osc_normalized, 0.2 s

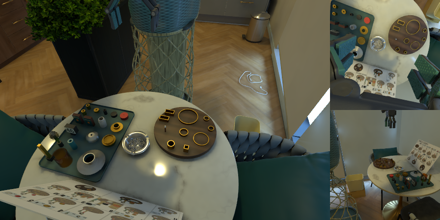R 630 86 1202, 0 0 -100, 0 100 0, 102. Camera 1153 301 1431, -67 -17 -72, -22 97 -3

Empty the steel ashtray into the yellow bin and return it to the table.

[-0.005, -0.002, -0.003, 0.000, 0.000, 0.000, -0.12]
